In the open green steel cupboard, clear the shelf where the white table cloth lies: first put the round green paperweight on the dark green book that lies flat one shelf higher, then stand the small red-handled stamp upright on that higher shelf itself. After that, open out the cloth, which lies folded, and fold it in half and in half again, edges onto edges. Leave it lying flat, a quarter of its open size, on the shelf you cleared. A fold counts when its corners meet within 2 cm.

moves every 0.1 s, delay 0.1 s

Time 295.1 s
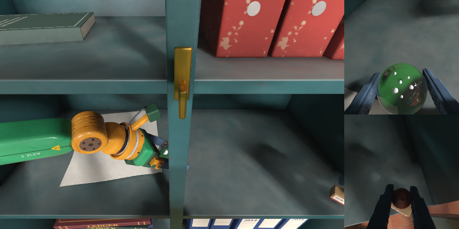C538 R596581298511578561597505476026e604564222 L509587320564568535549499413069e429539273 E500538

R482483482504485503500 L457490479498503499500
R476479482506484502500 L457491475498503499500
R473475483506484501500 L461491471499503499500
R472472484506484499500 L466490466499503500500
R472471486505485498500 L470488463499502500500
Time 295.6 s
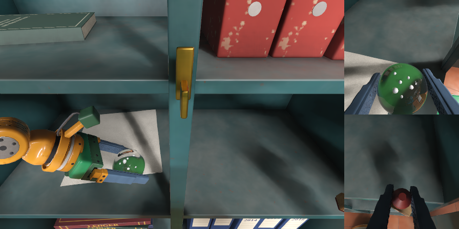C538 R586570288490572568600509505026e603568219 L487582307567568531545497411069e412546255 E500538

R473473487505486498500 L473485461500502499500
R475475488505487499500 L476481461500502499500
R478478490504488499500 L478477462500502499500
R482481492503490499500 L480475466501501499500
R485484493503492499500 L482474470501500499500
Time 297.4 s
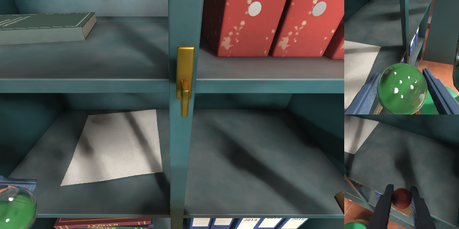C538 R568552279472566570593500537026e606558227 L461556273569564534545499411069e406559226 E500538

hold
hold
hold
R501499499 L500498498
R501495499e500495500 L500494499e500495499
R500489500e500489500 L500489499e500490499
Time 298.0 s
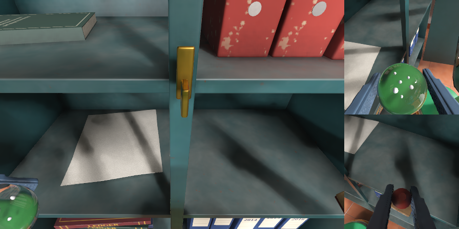C538 R569552279472566570593500537026e606558227 L462556273569564534545499411069e406559226 E500538

R500485499e500484500 L500484499e500485499
R500481499e500480500 L500479499e500480500
R500476499e500476501 L500475499e500477502
R500472499e500472503 L500472499e500474503
R501474499e500474502 L500473499e500475502
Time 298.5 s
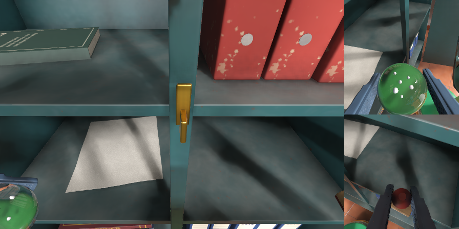C538 R568552279472566570593500537026e606556227 L462556273569564534545499411069e406557227 E500538

R501478499e500478500 L500477499e500478500
R500479499e500479499 L500479499e500480499
R500479499e500479499 L500478499e500479499
R500478499e500477500 L500476499e500477500
R500477499e500477500 L500476499e500477500
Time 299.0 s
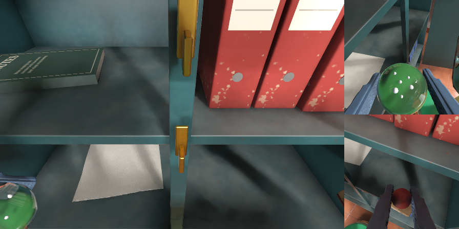C538 R569551279472566570593500537026e606557227 L462555273569564534545499411069e406558227 E500538

R501478499e500478500 L500478499e500478500
R501479499e500479500 L500479499e500480500
R500480499e500480500 L500479499e500480500
R500480499e500480500 L500479499e500480500
R500480499e500479500 L500479499e500479500
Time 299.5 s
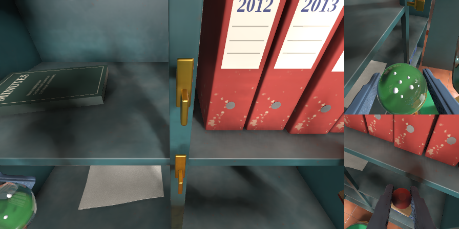C538 R569550279472566570593500537026e606557227 L462555273569564534545499411069e406558227 E500538

R500480499e500479500 L500479499e500479500
R500479499e500479500 L500478499e500480500
R501479499e500479500 L500478499e500479500
R501481499e500480499 L500480499e500480499
R500485499e500484498 L501484499e500484498
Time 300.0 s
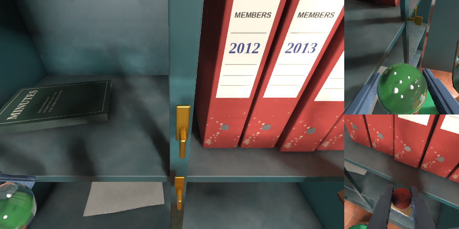C538 R569550279472566570593500537026e606557227 L462555273569564534545499411069e406558227 E500538

R500489499e500489497 L501488499e501488497
hold
hold
hold
L500498499
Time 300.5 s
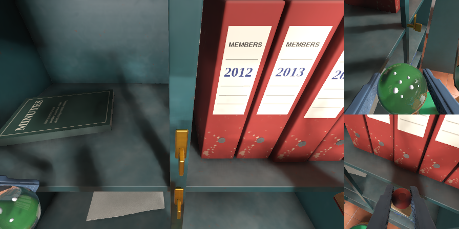C538 R569553279472565570593500537026e606559226 L462557273569564535545499411069e406560226 E500538

hold
hold
R496499503499500500500 L498498506500498500500
R490500510498500499500 L496498516500495501500
R484500517497500499500 L493498526500493501500
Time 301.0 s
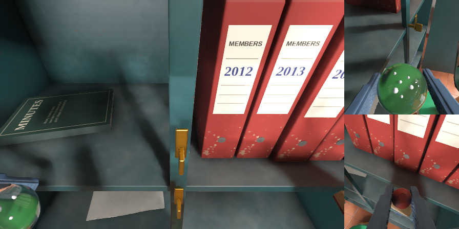C538 R568552280472566570593500537026e606558227 L462556274568564535546499411069e406559227 E500538

R479500521496501499500 L491498534500491501500
R476500523496501499500 L488498541500489501500
R474501524496500499500 L487497546500487501500
R474500522497500499500 L486496549500486502500
R477500519498501500500 L485496549501486502500
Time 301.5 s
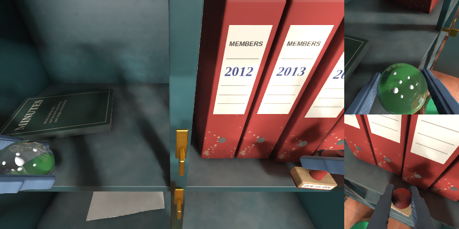C538 R556553291476573563593500535026e605544238 L457556294560566544560498420069e406552234 E500538

R481501515498501500500 L485496549501485501500
R485502511 L485496548501485501500
R490503508500500500500 L486497546501486502500
R494505505499500500500 L487498544501487502500e510486521
R497504503 L488498540502488501500
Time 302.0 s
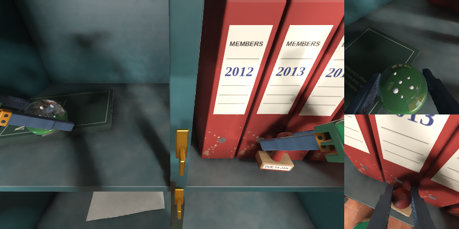C538 R547555299478576561594499534026e600536248 L449555321546568557578499437069e409544247 E500538

L489498534502489501500
L491502527501491501500
L493504522501493501500
L496506513
R500500499 L499508505501498501500
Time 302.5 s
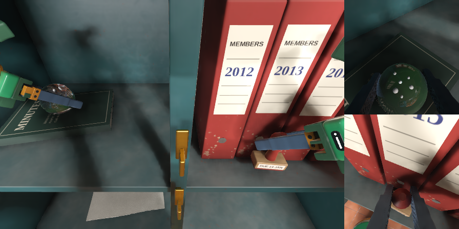C538 R546556300478577560594500534026e600536248 L444557339535569564588500452069e415540256 E500538

L499505500
L500501498500500500500
hold
hold
hold
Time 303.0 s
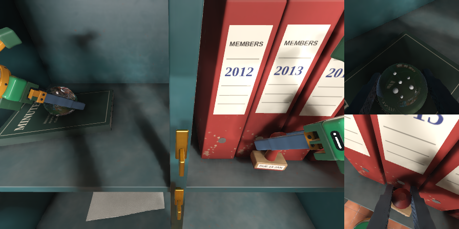C538 R546556300478577560594500534026e600536248 L443559341534568565588500453069e414541257 E500538

L500500499
L500503499
L500504498
L501504498
L501505498
L500504498
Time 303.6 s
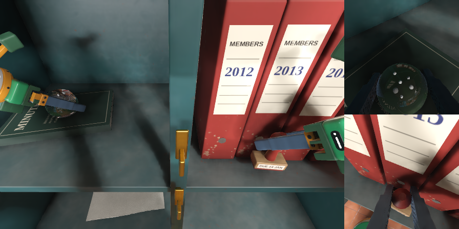C538 R546556300478577560594500534026e600536248 L443561341534568565588501453069e414541256 E500538

L500499498
hold
hold
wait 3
L501500499500500500511
hold
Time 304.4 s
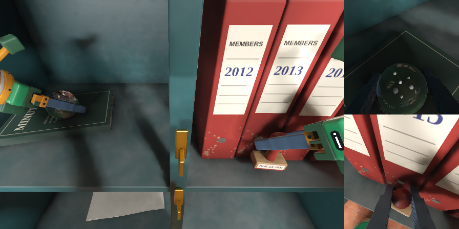C538 R546556300478577560594500534026e600536248 L443562341534568565588501453069e414542256 E500538

L500500499
hold
hold
hold
R499501496500505500500 L497493493
R498503494500509500500 L494485486
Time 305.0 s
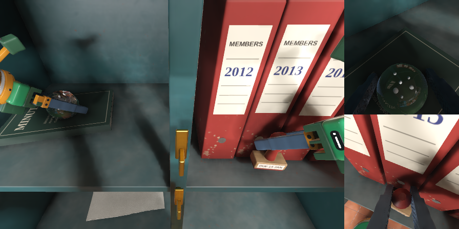C538 R545556300479577560594500533026e600536248 L443562341534568565588501453080e414542256 E500538

R497504495500509500500 L492479479501499501500
R497504496500507500500 L492475474502498503500
R499503497 L495473468503496507500
L499475462504495511500
L504482456503497510500
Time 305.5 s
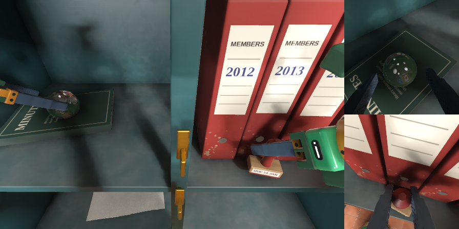C538 R545558298487577563598499521026e598533250 L439549327526567569590509458080e411541249 E500538

L508490452502501506500
L511497450501505501500
L512502449499509497500
R499500499501501500500 L512504450498511495500
R500500499 L512506453497511493500
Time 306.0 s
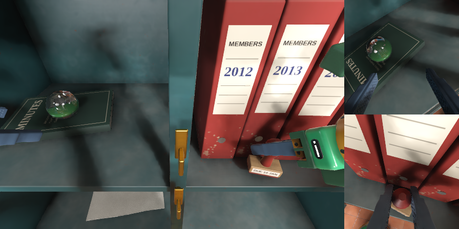C538 R545558299487577563598500521026e598533251 L443546301526565571587516453080e407546237 E500538

L512506457496511493500
L512506462496511494500
L510506468496510494500
L508505473496508495500
L506503478497506496500
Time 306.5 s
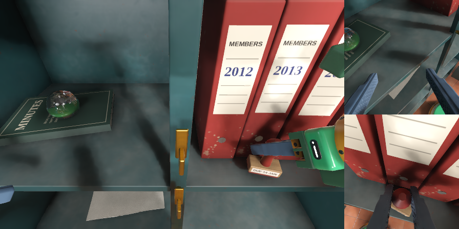C538 R545558299487576563598500520026e598533251 L449549281546564562578504438080e406556228 E500538

L505503483497505497500
L503502491
hold
hold
hold
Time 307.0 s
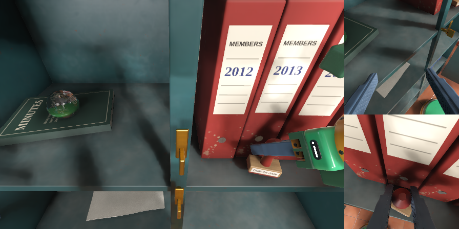C538 R545558299487576563598500520026e598533251 L450550276551564558575500434080e406559226 E500538

R500502499
R500504499
R501504498
R501504498
R500504499
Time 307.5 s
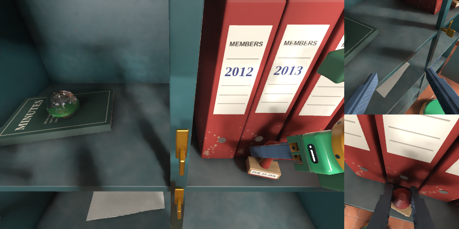C538 R545559299487576563598500520026e598534250 L450550276551564558575500434080e406558226 E500538

R500504499
R500504499
R501504499
R501500499
hold
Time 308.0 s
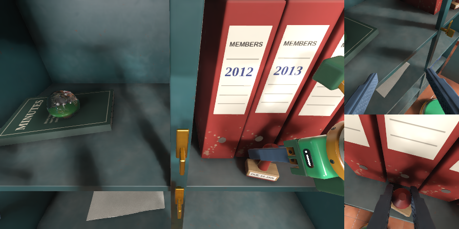C538 R545561299487576564598499520026e599535251 L450550276551564558575500434080e406559226 E500538

R501500499
hold
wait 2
R501500499500500500518
hold
hold
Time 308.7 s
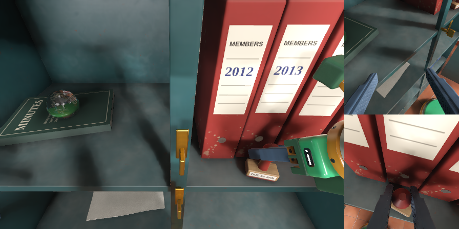C538 R544561299487576563598500520026e599535251 L450550276551564558575500434080e406558226 E500538

hold
hold
hold
R501494493
R503487487500499500500
R504482482
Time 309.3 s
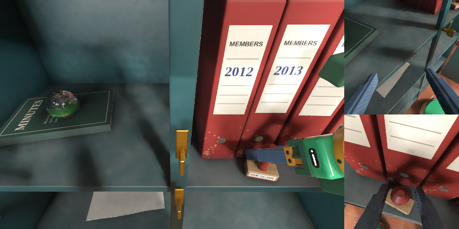C538 R545559297487576563598500521044e599534250 L450550276551564558575500434080e406558226 E500538

R505480478500498501500
R507481472501496502500
R509485469503493502500
R511490470503492501500
R512493474503493501500
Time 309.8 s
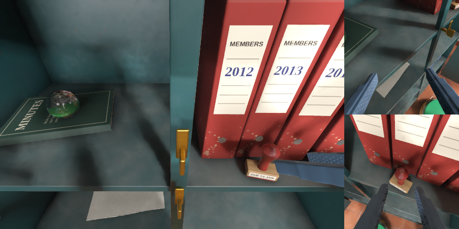C538 R548550284480574565596501528044e601535243 L450550276551564557575500434080e406558226 E500538

R513495481503494502500
R514497487502496501500
R513499494502498500500
R510500500502500499500
R506500501
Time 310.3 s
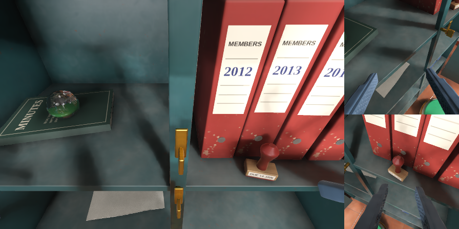C538 R554547277473569567593501536044e605544236 L450550276551564557575500434080e406559226 E500538

hold
hold
hold
R500501499 L500501499
R500504499e500504499 L500504499e500504500
R501509500e500509499 L501509500e500509501
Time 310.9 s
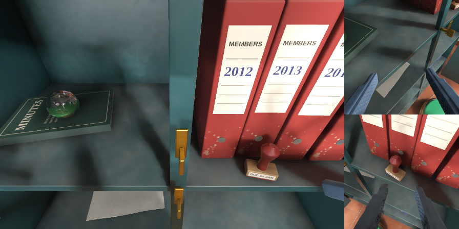C538 R556547277474569568593500536044e605544235 L450550276551564558575500434080e406559226 E500538

R501513500e500514500 L501513500e500513501
R500517500e500518500 L500517500e500517500
R500521499e500521501 L500522499e500522500
R500525499e501524499 L500525499e500524498
R500527500e501526497 L500526500e501525496
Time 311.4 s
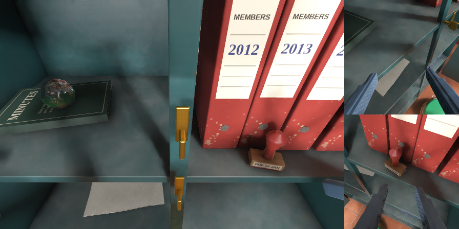C538 R556547277474569568593500536044e605544235 L450550276551564558575500434080e406559226 E500538

R500525499e501525498 L500525500e500524498
R500522499e500522500 L500522499e500522501
R501522500e500522501 L500522499e500522501
R501522500e500522500 L501522500e500522500
R500520499e500520500 L501520500e500520500
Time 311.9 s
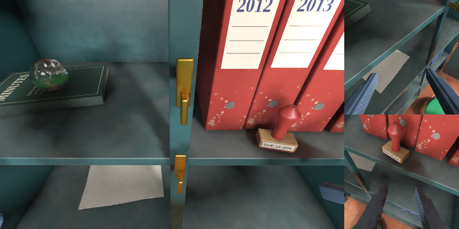C538 R556549277474569568593500536044e605547234 L450552276551564558575500434080e406561225 E500538

R500520499e500520500 L500520499e500520500
R500522500e500522500 L500521499e500521500
R500522500e500522500 L500522500e500522500
R500522499e500522500 L500522500e500522500
R500522499e500522500 L500522500e500522500
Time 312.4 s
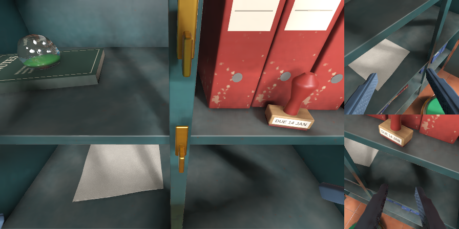C538 R556549277474569568593500536044e605546234 L450552276551564558575500434080e406560225 E500538

R500522500e500522501 L500522499e500522501
R500521500e500521501 L500521499e500521501
R501520499e500521500 L500520500e500520501
R501521499e500522500 L501521500e500521500
R500523500e500523500 L501523499e500523499
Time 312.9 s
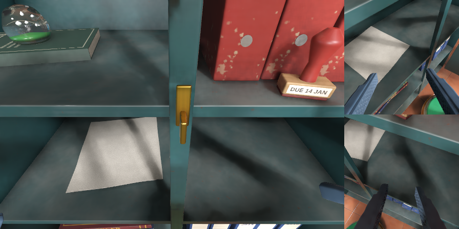C538 R556549277474569568593500536044e605547234 L450552276551564558575500434080e406561225 E500538

R500522500e500522500 L500522499e500522500
R500522500e500522500 L500522500e500522501
R500523499e500523500 L500523500e500522501
R500521499e500521501 L500521500e500521501
R500517500e499518502 L500516499e499517503
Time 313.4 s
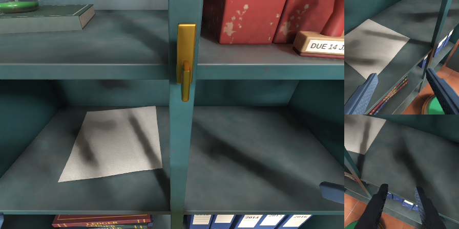C538 R556549277474569568593500536044e605545234 L450551276551564558575500434080e406560225 E500538

R500512500e499513503 L500512499e499513503
R500508499e500508501 L500508500e499508502
hold
L501501499
R501501500
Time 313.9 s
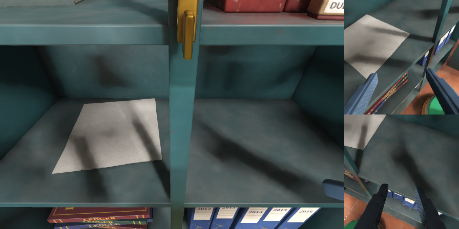C538 R556547277474569568593500536044e605544235 L450550276551564558575500434080e406558227 E500538

hold
L500501500
L500502501
L499506507499497501500
L497511515499494501500
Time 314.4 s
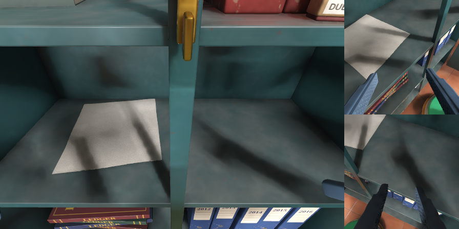C538 R556547277474569568593500536044e605544235 L450550276551564558575500434080e406559226 E500538

L497515523499491501500
L496518529498489501500
L495521536498486501500
L495522540499483501500
L495521542500482501500
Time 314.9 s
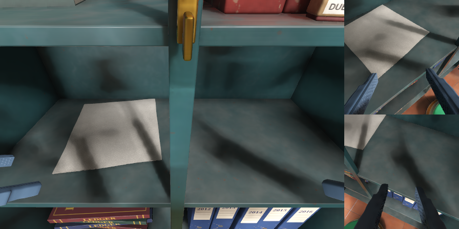C538 R556547277474569568593500535044e605544235 L448559290539567563585499448080e406558227 E500538

L495519542501482501500
L496516541502482501500
R500500499 L498513540503482501500
L499510539504482500500
L500507537506483500500
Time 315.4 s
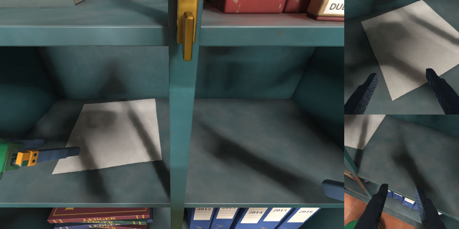C538 R556547277475569568594500535044e605544235 L446568311519568571597499475080e406551237 E500538

L501504534507484500500
L502502531507485501500e511487529
L501502528507487501500
L501504525506490501500
L501510519505493501500
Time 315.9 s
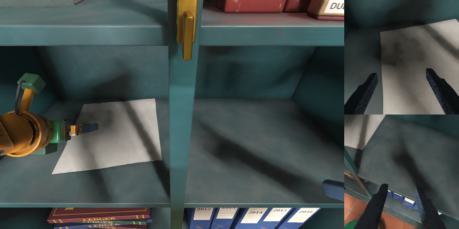C538 R556547277475569568594500535044e605544234 L447572332495561579600500506080e411545253 E500538

L500514514503496501500
L499512509502498500500
L499510505
L499506502
hold
